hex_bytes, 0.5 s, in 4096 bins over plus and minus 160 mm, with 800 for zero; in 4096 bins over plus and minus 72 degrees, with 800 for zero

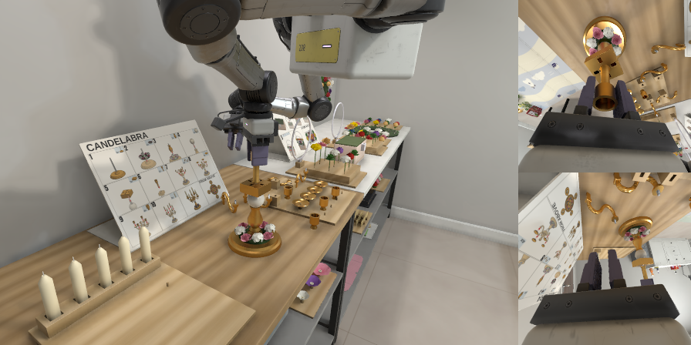R -77 272 1001, -10 82 -56, 98 0 -19, 15. L 1 231 736, 1 100 0, -27 0 96, 30. Base. Camera 473, 1 34 94, 100 -2 0

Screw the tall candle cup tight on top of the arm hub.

800800800800800800D817FE7E9802801804C9FBCA800800800
